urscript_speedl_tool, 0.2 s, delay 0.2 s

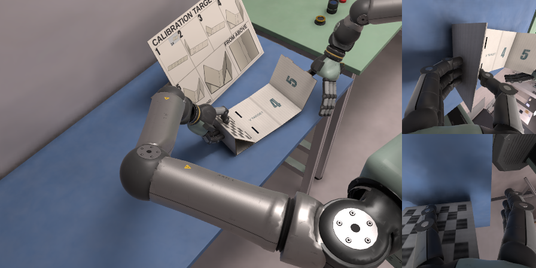R 290 970 910, -43 83 -37, 60 -4 -80, 126, tips 0 -76 145, 23 74 147, 0 74 147, -23 74 147. L 5 955 796, 50 79 36, 64 -61 46, 24, tips 0 22 145, 23 -20 147, 0 -20 147, -23 -20 146. Base. Camera 1020, -4 78 63, 100 6 0

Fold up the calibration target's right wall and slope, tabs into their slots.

speedl(in_tool([-0.058, 0.002, 0.002, 0.12, 0.09, 0.00]), a=5) # right
rq_move(0) # right
set_thumb([0.000, 0.000, 0.000]) # right
set_index([0.000, 0.000, 0.000]) # right
set_middle([0.000, 0.000, 0.000]) # right
set_ring([0.000, 0.000, 0.000]) # right
speedl(in_tool([0.000, 0.000, 0.000, 0.00, 0.00, 0.00]), a=5) # left
rq_move(236) # left
set_thumb([0.000, 0.000, 0.000]) # left
set_index([0.000, 0.000, 0.000]) # left
set_middle([0.000, 0.000, 0.000]) # left
set_ring([0.000, 0.000, 0.000]) # left
set_base([0.000, 0.000, 0.00])
